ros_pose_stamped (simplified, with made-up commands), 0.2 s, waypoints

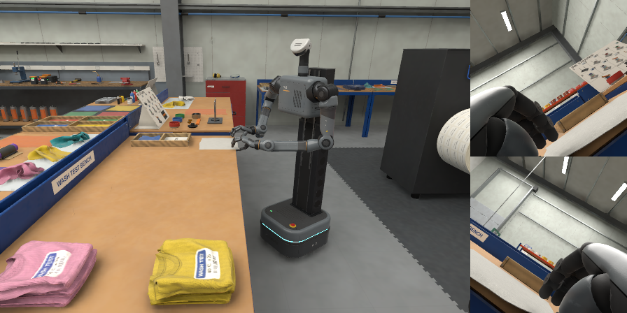R 357 -319 13, 76 -20 -61, 58 -21 79, 23, tips 18 29 122, 25 67 124, 6 70 124, -14 66 121. L 471 -131 11, 50 -61 -61, -43 44 -79, 26, tips 17 -27 123, 25 -68 124, 6 -71 124, -14 -67 121. Base. Camera 1475 1349 606, -52 -78 -35, -83 56 1
right_pose: {position: {x: 0.3572, y: -0.3187, z: 0.0126}, orientation: {x: 0.727, y: 0.528, z: 0.277, w: 0.341}}
right_gripper: {position: 0.0226}
right_thumb: {thumb_x: 0.0175, thumb_y: 0.0291, thumb_z: 0.1221}
right_index: {index_x: 0.0253, index_y: 0.0666, index_z: 0.1237}
right_middle: {middle_x: 0.0056, middle_y: 0.0699, middle_z: 0.1243}
right_ring: {ring_x: -0.0143, ring_y: 0.0660, ring_z: 0.1209}
left_pose: {position: {x: 0.4714, y: -0.1312, z: 0.0113}, orientation: {x: -0.324, y: 0.837, z: -0.419, w: 0.135}}
left_gripper: {position: 0.0256}
left_thumb: {thumb_x: 0.0172, thumb_y: -0.0271, thumb_z: 0.1227}
left_index: {index_x: 0.0254, index_y: -0.0677, index_z: 0.1238}
left_middle: {middle_x: 0.0056, middle_y: -0.0707, middle_z: 0.1244}
left_ring: {ring_x: -0.0144, ring_y: -0.0669, ring_z: 0.1210}
base: {forward: 0.0000, left: 0.0000, turn_left: 0.000}

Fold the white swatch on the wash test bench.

right_pose: {position: {x: 0.3542, y: -0.3179, z: 0.0135}, orientation: {x: 0.727, y: 0.528, z: 0.277, w: 0.341}}
right_gripper: {position: 0.0188}
right_thumb: {thumb_x: 0.0175, thumb_y: 0.0322, thumb_z: 0.1221}
right_index: {index_x: 0.0253, index_y: 0.0646, index_z: 0.1237}
right_middle: {middle_x: 0.0056, middle_y: 0.0679, middle_z: 0.1243}
right_ring: {ring_x: -0.0143, ring_y: 0.0640, ring_z: 0.1209}
left_pose: {position: {x: 0.4683, y: -0.1285, z: 0.0122}, orientation: {x: -0.324, y: 0.837, z: -0.420, w: 0.135}}
left_gripper: {position: 0.0198}
left_thumb: {thumb_x: 0.0171, thumb_y: -0.0311, thumb_z: 0.1227}
left_index: {index_x: 0.0254, index_y: -0.0647, index_z: 0.1238}
left_middle: {middle_x: 0.0056, middle_y: -0.0677, middle_z: 0.1244}
left_ring: {ring_x: -0.0144, ring_y: -0.0639, ring_z: 0.1211}
base: {forward: 0.0001, left: 0.0000, turn_left: 0.000}
